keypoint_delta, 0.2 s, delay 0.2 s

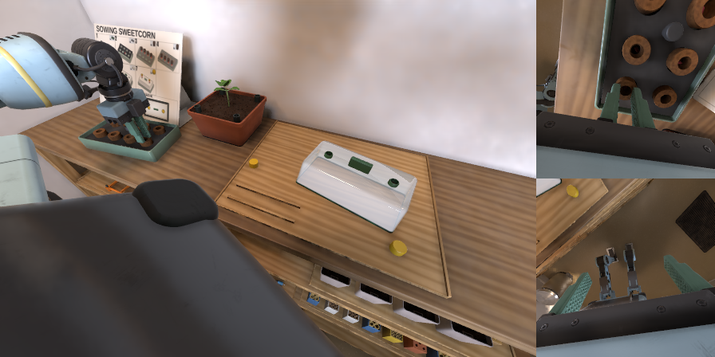R 239 140 -37, 0 100 0, 70 0 -72, 110. L -379 347 491, 0 100 0, 26 0 96, 18. Base. Head 46 48. Camera 411, 0 74 67, 100 0 0

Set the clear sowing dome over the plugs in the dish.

L506467498502501504499501495
